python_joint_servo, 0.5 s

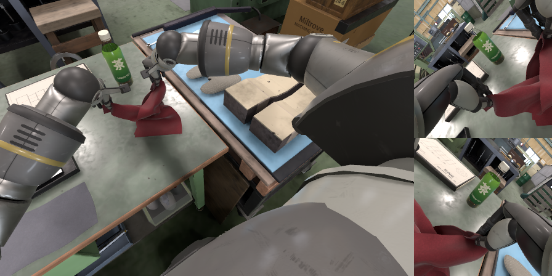R joints 71 46 -69 92 38 -54 50, 694 -195 872, 9 6 -99, 99 7 9, 0, tips 9 30 105, 15 41 105, 4 41 105, -10 38 102, -23 39 92. L joints 64 12 -60 88 15 -75 50, 675 -38 887, 12 -1 -99, -98 16 -12, 0, tips 12 -30 105, 20 -42 106, 4 -42 105, -10 -39 103, -23 -40 92. Torso joints 222. Camera 189 -41 1308, 44 -32 -84, -59 -81 0
right.servo_j([1.237, 0.797, -1.206, 1.612, 0.664, -0.937, 0.873])
right.gripper.move(0.000)
right.move_thumb(0.009, 0.030, 0.105)
right.move_index(0.015, 0.041, 0.105)
right.move_middle(0.004, 0.041, 0.105)
right.move_ring(-0.010, 0.038, 0.102)
right.move_little(-0.023, 0.039, 0.092)
left.servo_j([1.122, 0.216, -1.045, 1.533, 0.260, -1.315, 0.875])
left.gripper.move(0.000)
left.move_thumb(0.012, -0.030, 0.105)
left.move_index(0.020, -0.042, 0.106)
left.move_middle(0.004, -0.042, 0.105)
left.move_ring(-0.010, -0.039, 0.103)
left.move_little(-0.023, -0.040, 0.092)
torso.move(0.222)

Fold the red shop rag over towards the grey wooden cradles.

right.servo_j([1.278, 0.691, -1.121, 1.614, 0.491, -1.238, 1.209])
right.move_thumb(0.015, 0.051, 0.096)
right.move_index(0.017, 0.029, 0.100)
right.move_middle(0.004, 0.036, 0.103)
right.move_ring(-0.010, 0.039, 0.102)
left.servo_j([1.175, 0.275, -0.975, 1.577, 0.278, -1.357, 0.858])
left.gripper.move(0.001)
left.move_thumb(0.015, -0.052, 0.096)
left.move_index(0.017, -0.032, 0.101)
left.move_middle(0.004, -0.036, 0.103)
left.move_ring(-0.010, -0.039, 0.102)
left.move_little(-0.023, -0.041, 0.092)
